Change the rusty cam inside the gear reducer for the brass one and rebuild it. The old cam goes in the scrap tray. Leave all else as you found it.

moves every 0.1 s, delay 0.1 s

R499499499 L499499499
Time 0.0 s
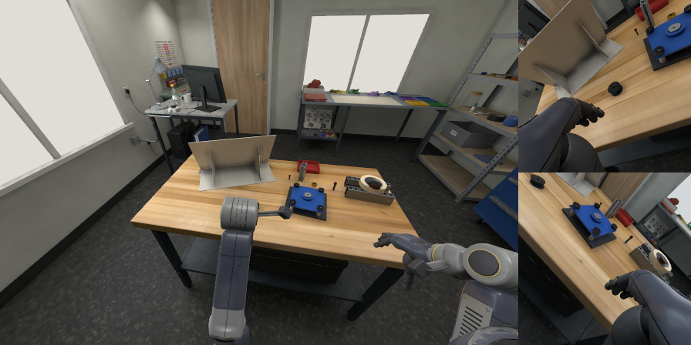C536 R593626313500600500492500600096t515488623i521606624m504606625r487607622l472604602e580632241 L491620338500600500508500400096t515512623i521394624m504394625r487393622l472396602e485623258 E495537

R499497499 L499497499
R499491499e500492500 L499492499e500492500
R499487499e498487500 L499487499e499487499
R499489499e498488499 L499489499e499489499
R499495498e500495500
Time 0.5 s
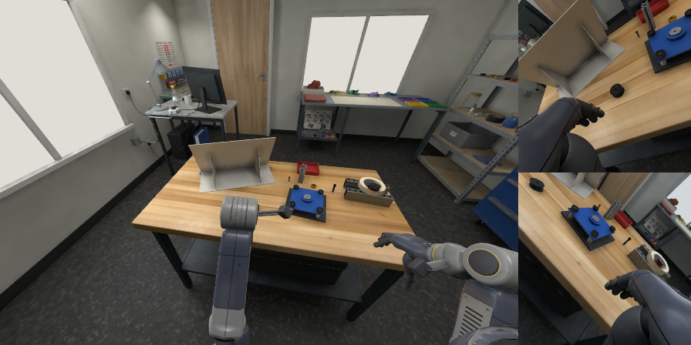C536 R593626313500600500492500600096t515488623i521606624m504606625r487607622l472604602e580633241 L491620338500600500508500400096t515512623i521394624m504394625r487393622l472396602e485624258 E495537

hold
hold
hold
hold
R499489499 L499490498
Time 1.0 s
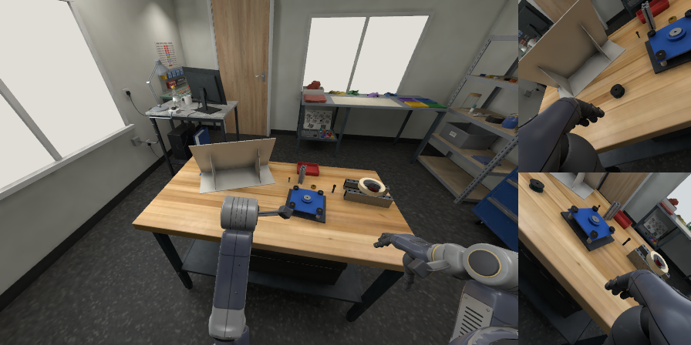C536 R593626313500600500492500600096t515488623i521606624m504606625r487607622l472604602e580632241 L491620338500600500508500400096t515512623i521394624m504394625r487393622l472396602e485623258 E495537

R499479499 L499481498
R499469499 L499473499
R499461499 L499467499
R499452499e551463511 L500458499
R499446499e559447501 L499453499e524466520
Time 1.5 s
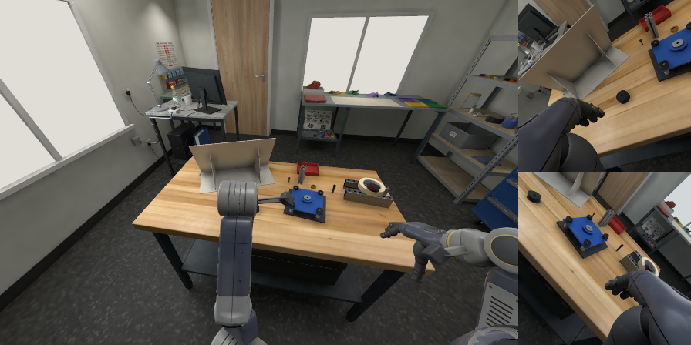C536 R593610313500600500492500600096t515488623i521606624m504606625r487607622l472604602e593625246 L491607338500600500508500400096t515512623i521394624m504394625r487393622l472396602e489617264 E495537

R500448498500500500500e554439494 L498454498e528461513
R499453498e542442493 L499459498e528461506
R499462498e527455498 L499467499501500500500e523466503
R498471499e516467500 L499475499e517473500
R498484500e508482499 L498486499e509485500
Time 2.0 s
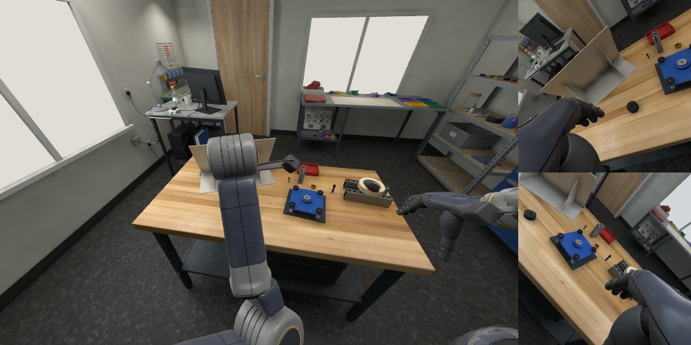C536 R593586313500600500492500600096t515488623i521606624m504606625r487607622l472604602e618596245 L491585338500600500508500400096t515512623i521394624m504394625r487393622l472396602e503598270 E495537

hold
hold
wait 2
R499499498
R499499497 L499499498
hold
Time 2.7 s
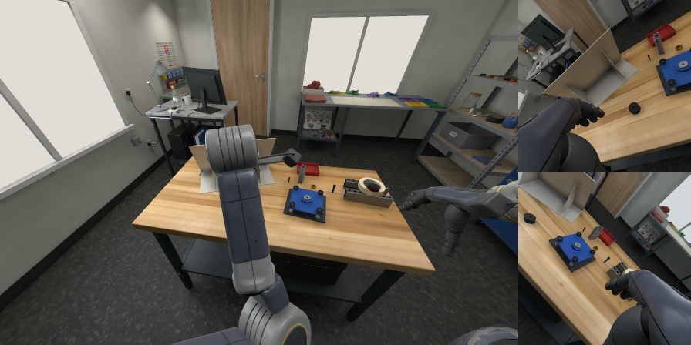C536 R593583313500600500492500600096t515488623i521606624m504606625r487607622l472604602e620591245 L491583338500600501508501400096t515512623i521394624m504394625r487393622l472396602e505594270 E495537

hold
hold
B501498502
B502492506
L499500499 B504484512
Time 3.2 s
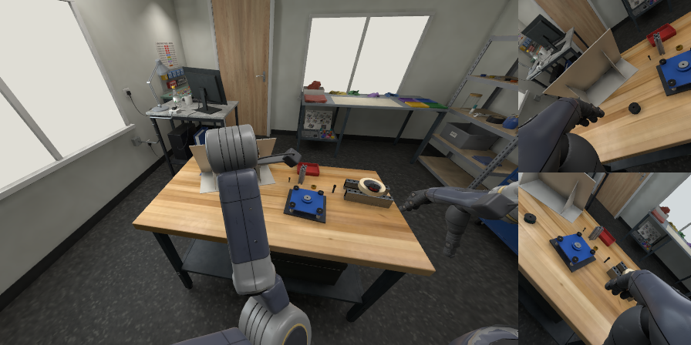C536 R593583313500600500492500600096t515488623i521606624m504606625r487607622l472604602e620591244 L491583338500600501508501400096t515512623i521394624m504394625r487393622l472396602e505594270 E495537

B507476519
B509468525
B511460530
B514454535
R500499499 B516450539
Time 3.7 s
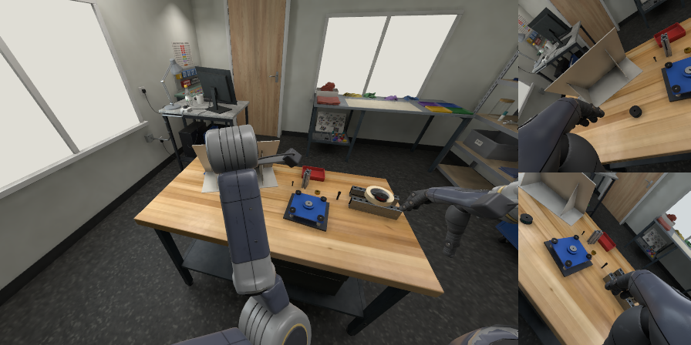C536 R593583313500600500492500600096t515488623i521606624m504606625r487607622l472604602e618591242 L491583338500600501508501400096t515512623i521394624m504394625r487393622l472396602e504594270 E495537

B516447543
B517444545
B518442546
B518442545
B518443545
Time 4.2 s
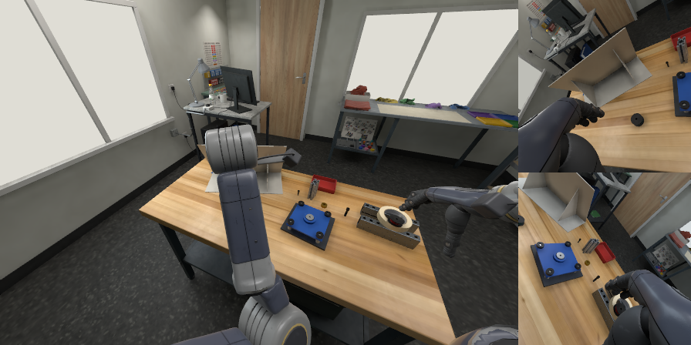C536 R593583313500600500492500600096t515488623i521606624m504606625r487607622l472604602e617591242 L491583338500600501508501400096t515512623i521394624m504394625r487393622l472396602e503594269 E495537

B517445543
B515448540
B514453537
B512459533
B510466527
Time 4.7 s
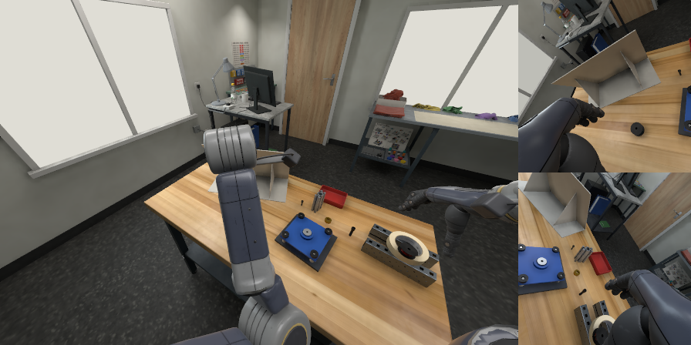C536 R592583313500600500492500600096t515488623i521606624m504606625r487607622l472604602e617591242 L490583338500600501508501400096t515512623i521394624m504394625r487393622l472396602e503594269 E495537

B508473521
B506480515
B503489509
hold
hold
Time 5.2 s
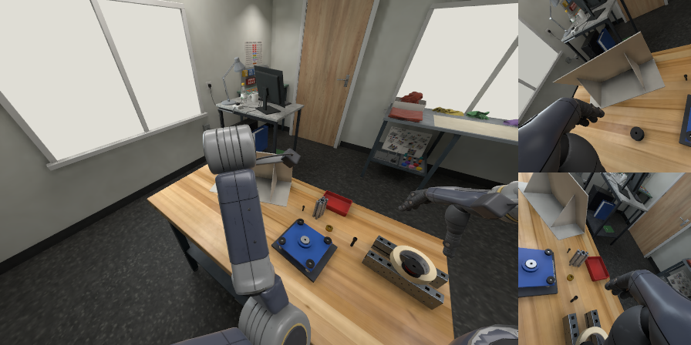C536 R592583313500600500492500600096t515488623i521606624m504606625r487607622l472604602e619591244 L490583337500600500508500400096t515512623i521394624m504394625r487393622l472396602e504594270 E495537

hold
hold
L502500500
hold
hold
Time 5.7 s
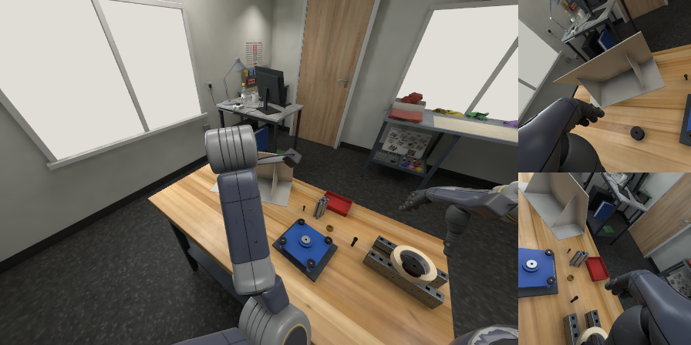C536 R593583313500600500492500600096t515488623i521606624m504606625r487607622l472604602e620591244 L491583338500600500508500400096t515512623i521394624m504394625r487393622l472396602e505594270 E495537

hold
E499500
E486508
E459522
E430537
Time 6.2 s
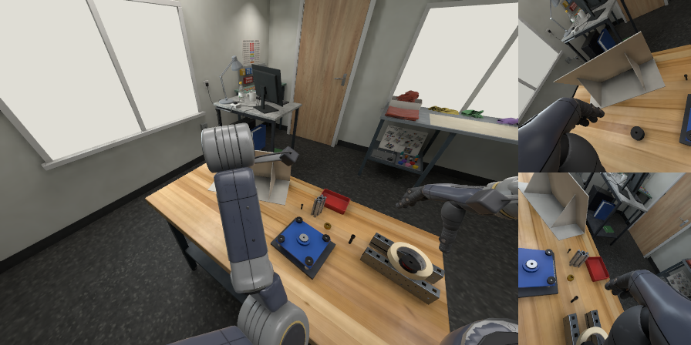C537 R590583316500600500489500599096t515488623i521606624m504606625r487607622l472604602e619591248 L487582337500600501511501401096t515512623i521394624m504394625r487393622l472396602e504594270 E494538

E414545
E419542
E444529
hold
hold
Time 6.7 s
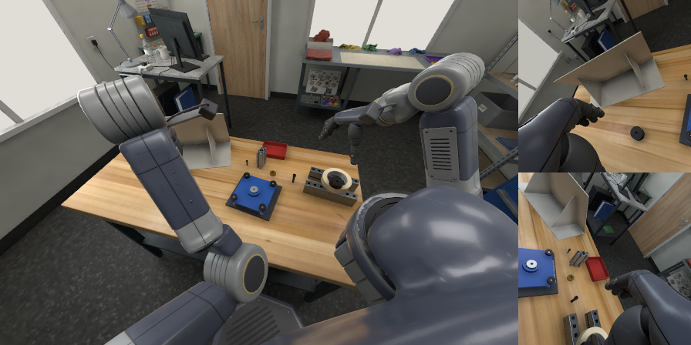C549 R551579346500600500452500588096t515488623i521606624m504606625r487607622l472604602e603587294 L448579327500600500548501412096t515512623i521394624m504394625r487393622l472396602e488590271 E472549

hold
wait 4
Rr500499500
Ri501500500m501500500r500482501l500495503
Ri502500500r501452490l503467506
Ri502500500m502500500r502438461l507440489
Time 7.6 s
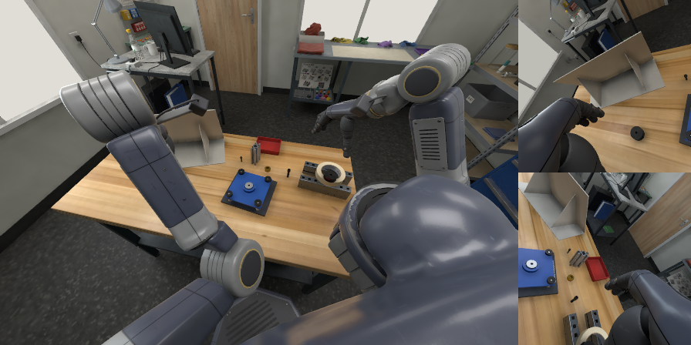C549 R549578347500600500450500587096t515488623i522605624m504606625r488595623l472601604e602587297 L446578326500600500550501413096t515512623i521394624m504394625r487393622l472396602e487590271 E470550

Rr502457449l507443460
Rr501483462l502472455
Rr501498481
Rl500501489
R499500499t500503501i500494501m500497500r500500496l501500496
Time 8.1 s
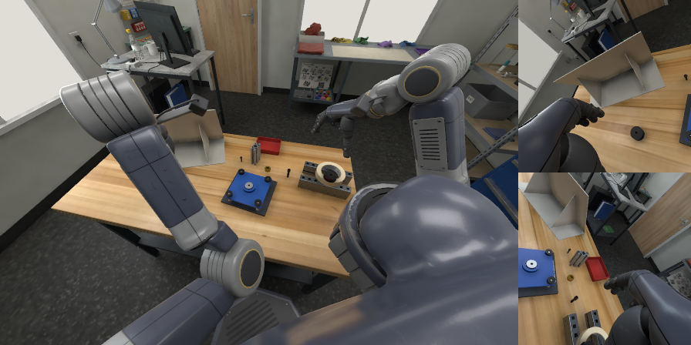C549 R549578347500600500450500587096t515488623i523606624m506606625r490540569l478539563e602587297 L446578326500600500550501413096t515512623i521394624m504394625r487393622l472396602e487590271 E470550

R494505500500504500500t500511501i500485501m500488500 L493499495e503497500
R487511502500507500500t500512501i501486501m500488500 L485499490e506492500
R479517505500509500500t500513500i501489500m500488500 L476499485e508488501
R473523506500510500500t500511500i500489500m500488500 L469500481e507483503
R467529508501510500500t500513500i500489500m500488500 L462500477e507476505
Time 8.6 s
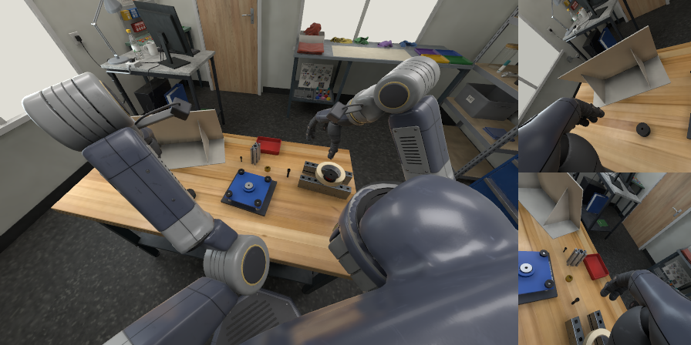C549 R542584349500600500460500592073t515503624i524588626m506592625r490540567l479539560e600588299 L438578322500600501550501413096t515512623i521394624m504394625r487393622l472396602e489586272 E470550

R461534510501509500500t500513500i500490500m500488500 L456499474e504468509
R458537511500509500500t500504500i500495500m500495500 L452500471e495468514
R456538512500509500500t500503500m500495500 L450500470e483470519
R457537511501509500500i500498500m500498500 L449500469e474468521
R460536510501510500500t501516498i499491499m500492498r500501498l500500498 L449500469e466473522
